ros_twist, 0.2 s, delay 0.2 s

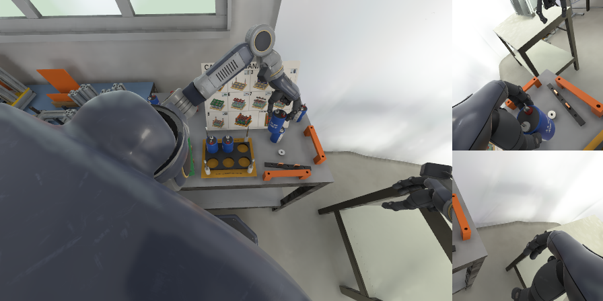R 458 -216 216, 3 12 -99, 98 -18 0, 57, tips 15 11 125, 24 83 125, 6 83 125, -10 40 66, -22 40 59. L 487 165 227, -12 -7 -99, -51 86 -1, 43, tips 15 -17 124, 24 -74 125, 6 -76 125, -10 -43 56, -22 -42 51. Base. Head 43 60. Camera 83 46 623, 37 34 -86, 68 -73 0

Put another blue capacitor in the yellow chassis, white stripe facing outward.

right_twist: {linear: {x: 0.000, y: 0.000, z: 0.000}, angular: {x: 0.00, y: 0.00, z: 0.00}}
right_gripper: {position: 0.058}
right_thumb: {thumb_x: 0.000, thumb_y: 0.000, thumb_z: 0.000}
right_index: {index_x: 0.000, index_y: 0.000, index_z: 0.000}
right_middle: {middle_x: 0.000, middle_y: 0.000, middle_z: 0.000}
right_ring: {ring_x: 0.000, ring_y: 0.000, ring_z: 0.000}
right_little: {little_x: 0.000, little_y: 0.000, little_z: 0.000}
left_twist: {linear: {x: -0.078, y: 0.063, z: -0.108}, angular: {x: 0.00, y: 0.00, z: -0.70}}
left_gripper: {position: 0.028}
left_thumb: {thumb_x: 0.000, thumb_y: 0.000, thumb_z: 0.000}
left_index: {index_x: 0.000, index_y: 0.000, index_z: 0.000}
left_middle: {middle_x: 0.000, middle_y: 0.000, middle_z: 0.000}
left_ring: {ring_x: 0.000, ring_y: 0.000, ring_z: 0.000}
left_little: {little_x: 0.000, little_y: 0.000, little_z: 0.000}
cmd_vel: {linear: {x: 0.000, y: 0.000}, angular: {z: 0.00}}
head: {pan: 0.00, tilt: 0.00}
